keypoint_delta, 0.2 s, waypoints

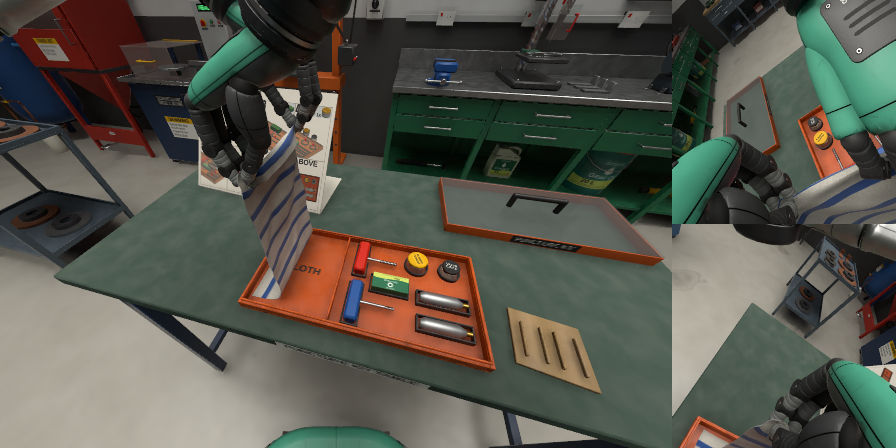R -100 139 227, -1 100 1, -94 -1 33, 0, tips 18 49 121, 22 61 126, 4 55 124, -12 53 122, -27 54 109. L -69 123 358, 1 100 0, -99 1 16, 0, tips 17 -48 120, 21 -60 125, 5 -56 124, -13 -54 122, -28 -56 109. Base. Head 0 34. Camera 1263, 0 69 72, 100 0 0

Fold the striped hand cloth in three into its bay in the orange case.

R526530493501500498501500498t501517492i498481493m501495498r500500500l500500500 L530531494501499500501499500t502484492i499517494m500504498r500500500l500500500 B500500500 E500499
